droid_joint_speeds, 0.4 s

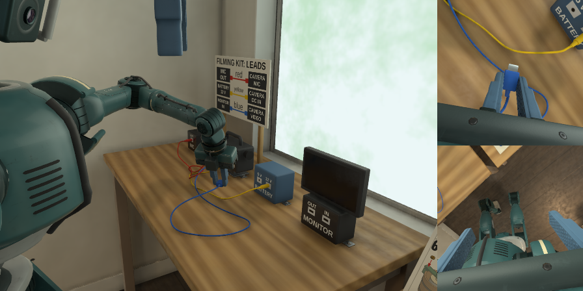R joints 148 32 -96 88 -40 115 -115, 322 -144 498, 0 0 -100, 0 -100 0, 110. L joints 97 77 -107 119 68 -87 109, 403 408 97, 14 31 -94, 91 -42 0, 20. Torso joints 341. Base. Camera 346 -503 501, 5 95 -31, 100 -6 0

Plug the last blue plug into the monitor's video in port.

[0.00, 0.00, 0.00, 0.00, 0.00, 0.00, 0.00, 0.00, -0.03, -0.63, 0.03, -0.49, 0.11, 0.25, -0.52, 1.00, 0.000, 0.000, 0.000, 0.000]
